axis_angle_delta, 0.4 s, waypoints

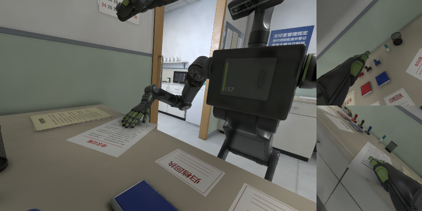R 301 -348 786, 18 13 -97, 91 35 22, 30, tips 56 104 75, 26 143 98, 4 155 100, -18 145 97, -40 123 85. L 490 -33 1111, 0 0 -100, -100 0 0, 28, tips 56 -104 75, 26 -141 101, 5 -153 102, -17 -145 98, -40 -122 87. Camera 700 153 1055, -69 -69 -23, -71 70 6

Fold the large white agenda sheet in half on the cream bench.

right position: -3.5 -0.3 -0.2; rotation: 0.04 0.09 -1.00 6.2; gripper: 2.9; thumb: 0.0 0.0 0.0; index: 0.0 0.1 -0.1; middle: 0.0 -0.4 0.4; ring: 0.0 -0.1 0.2; little: 0.0 -0.1 0.1
left position: 0.0 0.0 0.0; rotation: -0.56 -0.80 0.21 0.1; gripper: 2.8; thumb: 0.0 0.0 0.0; index: 0.1 -0.3 -0.4; middle: 0.0 0.0 0.0; ring: 0.0 -0.1 0.0; little: 0.0 -0.2 -0.2
